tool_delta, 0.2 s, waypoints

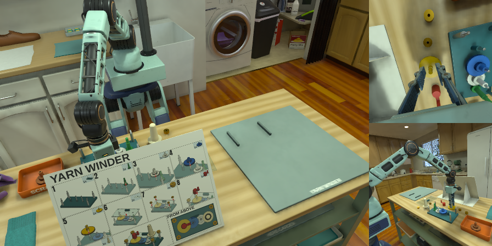R -294 706 621, 0 100 0, -47 0 88, 34. Base. Camera 740, -4 61 79, 100 6 0

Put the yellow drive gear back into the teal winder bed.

R500500500500500500476 B500500500
